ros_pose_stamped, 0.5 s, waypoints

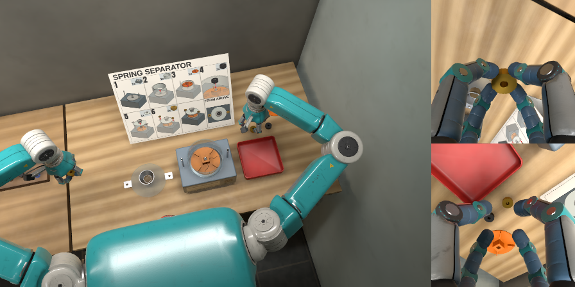R 433 -347 171, 0 0 -100, 100 7 0, 35, tips 0 -24 123, 24 0 123, 0 24 123, -24 0 123. L 374 273 201, 0 0 -100, 37 93 0, 20, tips 0 17 122, 15 0 122, 0 -17 122, -19 0 122. Base. Camera -77 -110 1246, 39 -8 -92, -21 -98 -1
right_pose: {position: {x: 0.4332, y: -0.3468, z: 0.1707}, orientation: {x: 0.680, y: 0.733, z: 0.001, w: 0.001}}
right_gripper: {position: 0.0349}
right_thumb: {thumb_x: 0.0000, thumb_y: -0.0244, thumb_z: 0.1233}
right_index: {index_x: 0.0239, index_y: 0.0000, index_z: 0.1233}
right_middle: {middle_x: 0.0000, middle_y: 0.0239, middle_z: 0.1235}
right_ring: {ring_x: -0.0241, ring_y: 0.0000, ring_z: 0.1234}
left_pose: {position: {x: 0.3742, y: 0.2734, z: 0.2005}, orientation: {x: 0.190, y: 0.982, z: 0.000, w: 0.000}}
left_gripper: {position: 0.0202}
left_thumb: {thumb_x: 0.0000, thumb_y: 0.0165, thumb_z: 0.1222}
left_index: {index_x: 0.0151, index_y: 0.0000, index_z: 0.1222}
left_middle: {middle_x: 0.0000, middle_y: -0.0170, middle_z: 0.1220}
left_ring: {ring_x: -0.0186, ring_y: 0.0000, ring_z: 0.1224}
base: {forward: 0.0000, left: 0.0000, turn_left: 0.000}

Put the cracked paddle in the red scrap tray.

right_pose: {position: {x: 0.3738, y: -0.2002, z: 0.2053}, orientation: {x: 0.702, y: 0.713, z: -0.002, w: -0.001}}
right_gripper: {position: 0.0345}
right_index: {index_x: 0.0242, index_y: 0.0000, index_z: 0.1234}
right_middle: {middle_x: 0.0000, middle_y: 0.0234, middle_z: 0.1235}
right_ring: {ring_x: -0.0236, ring_y: 0.0000, ring_z: 0.1234}
left_pose: {position: {x: 0.3744, y: 0.2735, z: 0.2006}, orientation: {x: 0.190, y: 0.982, z: 0.000, w: 0.000}}
left_gripper: {position: 0.0053}
left_thumb: {thumb_x: 0.0010, thumb_y: 0.0005, thumb_z: 0.1133}
left_index: {index_x: -0.0058, index_y: 0.0000, index_z: 0.1093}
left_middle: {middle_x: 0.0040, middle_y: 0.0060, middle_z: 0.1080}
left_ring: {ring_x: 0.0007, ring_y: 0.0000, ring_z: 0.1115}
base: {forward: 0.0001, left: 0.0000, turn_left: 0.000}
